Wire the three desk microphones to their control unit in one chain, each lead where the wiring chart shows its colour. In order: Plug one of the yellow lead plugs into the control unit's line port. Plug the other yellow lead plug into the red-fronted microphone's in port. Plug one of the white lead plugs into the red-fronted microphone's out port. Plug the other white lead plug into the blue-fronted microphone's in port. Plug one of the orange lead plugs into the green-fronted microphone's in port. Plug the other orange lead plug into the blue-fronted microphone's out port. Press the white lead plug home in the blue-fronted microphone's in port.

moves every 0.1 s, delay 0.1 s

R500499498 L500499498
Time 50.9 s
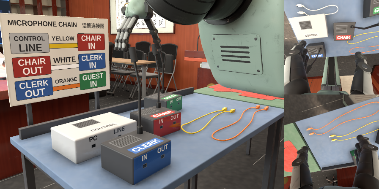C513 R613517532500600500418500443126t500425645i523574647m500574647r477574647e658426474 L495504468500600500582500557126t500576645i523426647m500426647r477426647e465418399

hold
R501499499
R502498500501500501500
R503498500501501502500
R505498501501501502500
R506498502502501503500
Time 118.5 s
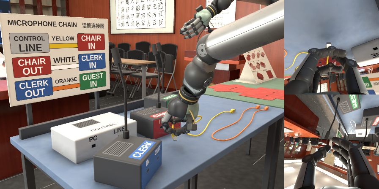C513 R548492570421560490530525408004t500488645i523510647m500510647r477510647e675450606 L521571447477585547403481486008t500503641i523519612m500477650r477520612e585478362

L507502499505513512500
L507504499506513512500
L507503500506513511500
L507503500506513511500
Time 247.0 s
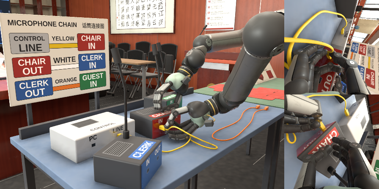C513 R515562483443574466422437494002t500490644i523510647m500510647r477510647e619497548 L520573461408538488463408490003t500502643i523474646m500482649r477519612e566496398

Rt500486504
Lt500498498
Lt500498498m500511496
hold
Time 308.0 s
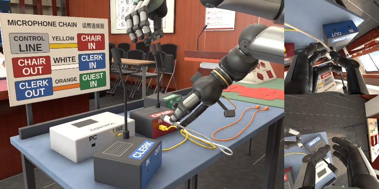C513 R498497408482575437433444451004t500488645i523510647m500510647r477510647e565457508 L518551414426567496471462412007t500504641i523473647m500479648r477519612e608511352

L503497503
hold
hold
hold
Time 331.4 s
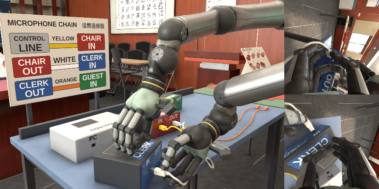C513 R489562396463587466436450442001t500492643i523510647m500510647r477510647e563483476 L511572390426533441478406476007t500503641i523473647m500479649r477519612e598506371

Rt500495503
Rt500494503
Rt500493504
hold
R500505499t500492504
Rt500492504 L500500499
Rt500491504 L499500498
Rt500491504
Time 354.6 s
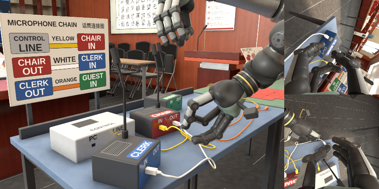C513 R516498401494583444431456442004t500488645i523510647m500510647r477510647e562452502 L525549395422562495440423477029t500508644i523474646m500462647r477519612e613490331

hold
R501499501
hold
hold
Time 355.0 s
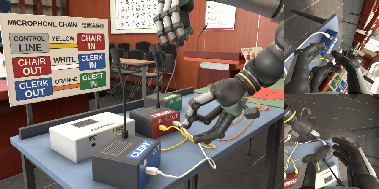C513 R516497401494583444431456442004t500488645i523510647m500510647r477510647e562452502 L525549395423563498439424477029t500508644i523474646m500462647r477519612e616489328

hold
L502499500
hold
L502500501
hold
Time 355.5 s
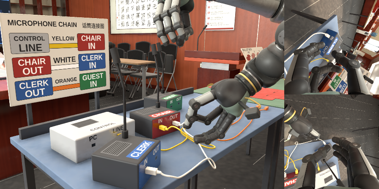C513 R516497401494583444431456442004t500488645i523510647m500510647r477510647e562452501 L525549395423563498439424477029t500508644i523474646m500462647r477519612e616489328

L501499501
hold
B499499497
B496496488
B492491475
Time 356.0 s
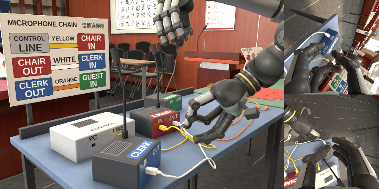C513 R516498402494583444431456443004t500488645i523510647m500510647r477510647e562452502 L525549396423563499439424477029t500508644i523474646m500462647r477519612e615489328

B487486462
B483482451
B479478441
B477476434
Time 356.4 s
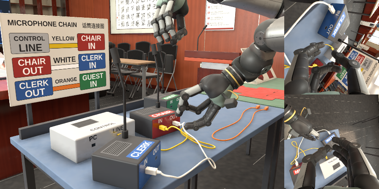C513 R516498431487583446424456452004t500488645i523510647m500510647r477510647e572452521 L524549424423563508436424485029t500508644i523474646m500462647r477519612e606489342

B474474428
B473473426
B474474426
B474475427
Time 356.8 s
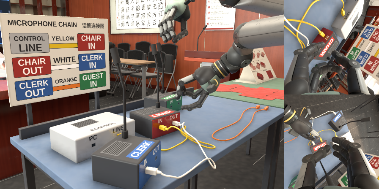C513 R525498481475583450416456469004t500488645i523510647m500510647r477510647e598452555 L531549472427563525435424499029t500508644i523474646m500462647r477519612e594489373

B476476433
B479478440
B483482449
B486486459
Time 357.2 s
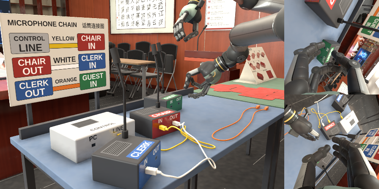C513 R542497523466583455411456487004t500488645i523510647m500510647r477510647e629452582 L546548513433563539436424512029t500508644i523474646m500462647r477519612e588489405

B491490472
B495494485
hold
hold
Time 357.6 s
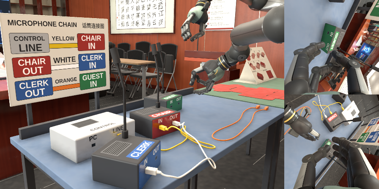C513 R550497538462583458411456493004t500488645i523510647m500510647r477510647e645452592 L554549527436563543437424517029t500508644i523474646m500462647r477519612e587489420

hold
hold
hold
hold
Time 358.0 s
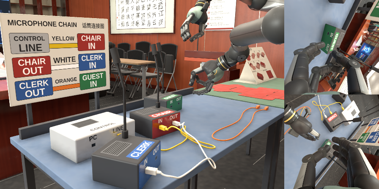C513 R549498537463583458410456493004t500488645i523510647m500510647r477510647e645452592 L553549527436563543437424517029t500508644i523474646m500462647r477519612e587489419

hold
hold
L510499503499502497500
L520499507499504494500
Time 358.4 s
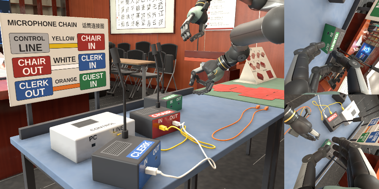C513 R549498537463583458410456493004t500488645i523510647m500510647r477510647e645452592 L554549527436564543437425517029t500508644i523474646m500462647r477519612e587489419

L529498511498505492500
L535499513497507489500
L540498515496509487500
L544497516496510485500
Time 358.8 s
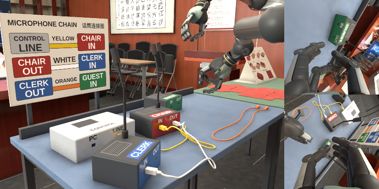C513 R549497537463583458410456493004t500488645i523510647m500510647r477510647e645452592 L567549532450573546429435526029t500508644i523474646m500462647r477519612e587489424

L546498517496510485500
L545501516496509485500
L544504517495509485500
L543505517494508485500e501495529
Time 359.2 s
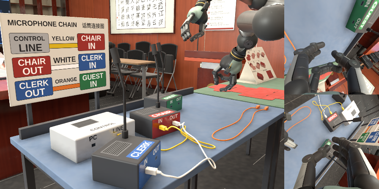C513 R549498537463583458410456493004t500488645i523510647m500510647r477510647e645452592 L587549539475585547421454540029t500508644i523474646m500462647r477519612e586488433

L543507515493508485500e501488529
L544510514493508484500e502493526
L543511514494508485500e505503528
L544512515494508485500e507508530
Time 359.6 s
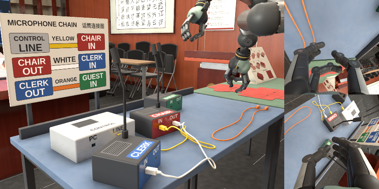C513 R549498537463583458410456493004t500488645i523510647m500510647r477510647e645452592 L606553545500592539419477554029t500508644i523474646m500462647r477519612e587485445

L544513517493507485500e509503534
L544514519493507485500e511500537
L544513520493507485500e513502538
L542514519493506486500
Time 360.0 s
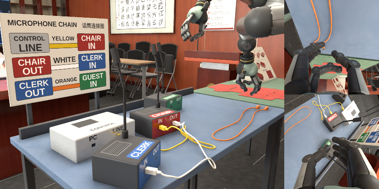C513 R549497537463583458410456493004t500488645i523510647m500510647r477510647e645452592 L623559552522593530422498563029t500508644i523474646m500462647r477519612e591486460

L536517517494505488500
L526520512496504491500
L514521506
L505518502500501499500
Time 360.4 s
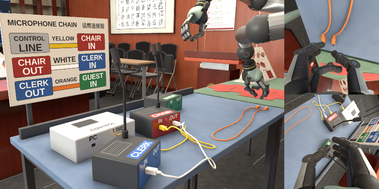C513 R550497537463583458410456493004t500488645i523510647m500510647r477510647e645452592 L639567559540590518429518568029t500508644i523474646m500462647r477519612e598491474

L501510499
hold
hold
hold
Li500485501m500505500
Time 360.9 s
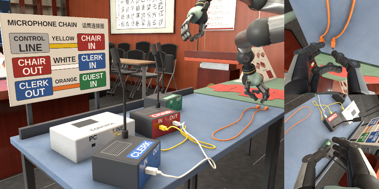C513 R549498537463583458410456493004t500488645i523510647m500510647r477510647e645452592 L640572560541589518430519568029t500508644i523474646m500462647r477519612e600494475

Li500483502
Li500483501
Li500484500
Li500487500
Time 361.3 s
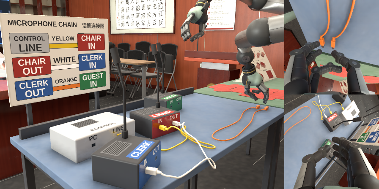C513 R549498537463583458410456493004t500488645i523510647m500510647r477510647e645452592 L640572560541589518429519568024t500508644i523458648m500466647r477519612e600494475

Li500490500
Li500492500
Li500493500
Li500493500
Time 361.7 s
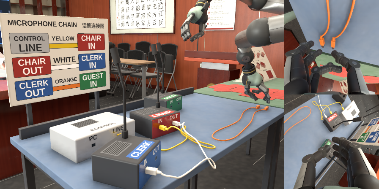C513 R549498537463583458410456493004t500488645i523510647m500510647r477510647e645452592 L640572560541589518429519568024t500508644i523445648m500467647r477519612e600494475

Li500494500
Li500494500
Li500494500
L500501499i500494499
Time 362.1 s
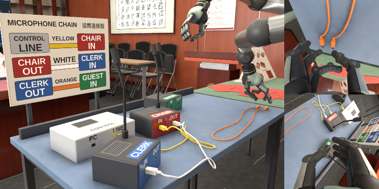C513 R549498537463583458410456493004t500488645i523510647m500510647r477510647e645452592 L640572560541589518429519568024t500508644i523436648m500467647r477519612e600494475

L499506499i500493499
L498512499i500494499
L497515499500501501500
L497516500
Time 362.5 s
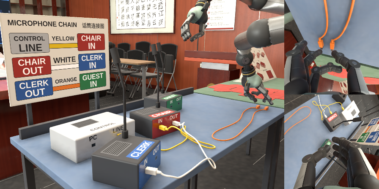C513 R550498537463583458410456493004t500488645i523510647m500510647r477510647e645452592 L640575560541589518430519568024t500508644i523427647m500467647r477519612e600495475

L499515500
L501511501
L501505500
Lt500500501
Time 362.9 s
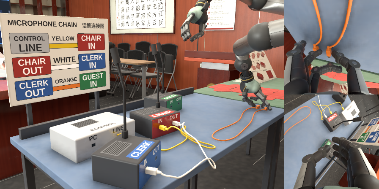C513 R549498537463583458410456493004t500488645i523510647m500510647r477510647e645452592 L639581560541590517430519569024t500509644i523426647m500467647r477519612e602497477

L501501498t500501502
Lt500501503
Lt500503504
hold
Lt500506503
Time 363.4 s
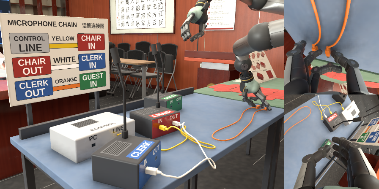C513 R549498537463583458410456493004t500488645i523510647m500510647r477510647e645452592 L638581561540590518430518569022t500506645i523426647m500467647r477519612e602497477

L502504498t500507502
L502506498t500509500
Lt500510499
Lt500511500
Lt500511502
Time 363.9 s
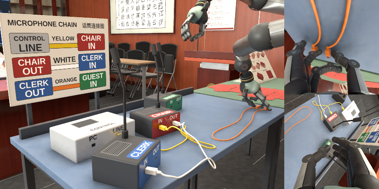C513 R550497537463583458410456493004t500488645i523510647m500510647r477510647e645452592 L639581561541590518430518569023t500507643i523426647m500467647r477519612e602498477

Lt500511505
Lt500508507
Lt500502506
Lt500509506m500509500
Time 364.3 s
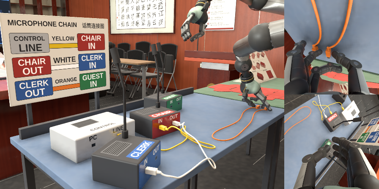C513 R550497537463583458410456493004t500488645i523510647m500510647r477510647e645452592 L639582560541590518430518569024t500509642i523426647m500467647r477519612e602498477

Lt500500502m500510501
Lt500500501m500510501
Lt500499501m500511500
Lt500500501m500510499
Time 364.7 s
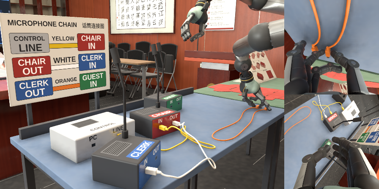C513 R549498537463583458410456493004t500488645i523510647m500510647r477510647e645452592 L638581561540590518430518569013t500506643i523426647m500475648r477519612e602498477

Lt500502501m500513498
Lt500503500m500513497
Lt500504500
hold
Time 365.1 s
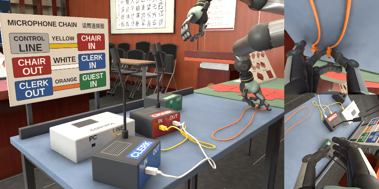C513 R550497537463583458410456493004t500488645i523510647m500510647r477510647e645452592 L638581561540590518430518569008t500506643i523426647m500480648r477519612e602498477

Lt500502500
Lt500501501
Lt500499502
Lt500498503
L501503498t500496502
L501497497t500497502
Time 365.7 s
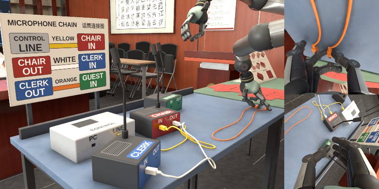C513 R550497537463583458410456493004t500488645i523510647m500510647r477510647e645452592 L638581561541590518430518569008t500507643i523426647m500481648r477519612e602498477

L502491497
L501483498t500497500
L500478499t500496497
L500478499t500495494
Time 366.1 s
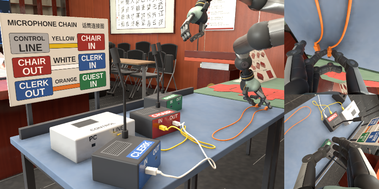C513 R549498537463583458410456493004t500488645i523510647m500510647r477510647e645452592 L639578560541590517430518569009t500508647i523426647m500482648r477519612e601496476

L500483499t500496492
L500490500t500496492
Lt500494492
L501499499
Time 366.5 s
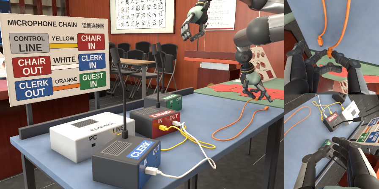C513 R550497537463583458410456493004t500488645i523510647m500510647r477510647e645452592 L638571560540590517430518569008t500508642i523426647m500482648r477519612e600492476

hold
hold
hold
Lt500496504i500499498
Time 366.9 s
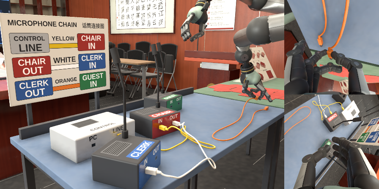C513 R549497537463583458410456493004t500488645i523510647m500510647r477510647e645452592 L638571561541590517430518569007t500507638i523426647m500482648r477519612e600492476

Lt500491503i500511504
Lt500491502i500518505
Lt500490501i500518505
Lt500493502i500518504
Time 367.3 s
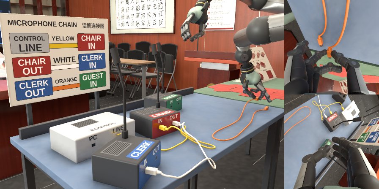C513 R549498537463583458410456493004t500488645i523510647m500510647r477510647e645452592 L638571561541590517430518569008t500506644i523434650m500480649r477519612e600492476

Lt500496502i500514502
Lt500498499i500511501
Lt500500495
hold
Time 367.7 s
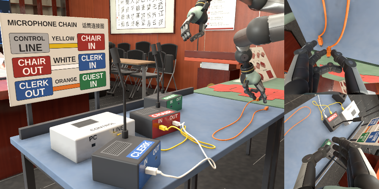C513 R549498537463583458410456493004t500488645i523510647m500510647r477510647e645452592 L638571561541590517430518569009t500506648i523453653m500480649r477519612e600492476

hold
hold
hold
Li500493497
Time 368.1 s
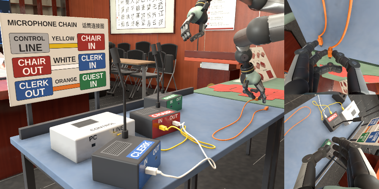C513 R549498537463583458410456493004t500488645i523510647m500510647r477510647e645452592 L638571561541590517430518569009t500510644i523456653m500483648r477519612e600492476

Lt500493498i500504499
Lt500490497i500507499
Lt500487495i500510499
Lt500486494i500507499
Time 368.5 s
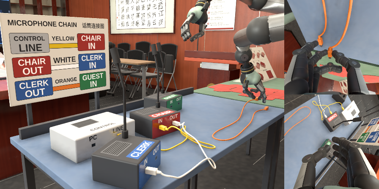C513 R549498537463583458410456493004t500488645i523510647m500510647r477510647e645452592 L638571561541590517430518569008t500508644i523458652m500483648r477519612e600492476

Lt500487494i500506498
Lt500489495i500506498
hold
hold
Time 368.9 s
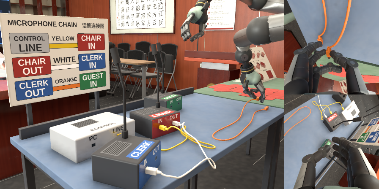C513 R549498537463583458410456493004t500488645i523510647m500510647r477510647e645452592 L638571561541590517430518569007t500503643i523467650m500478649r477519612e600492476

R501500499
R501504499e498505498 L501498499e500501500
R501509498e498510498 Le499504500
R501513498e498514498 Le498507500
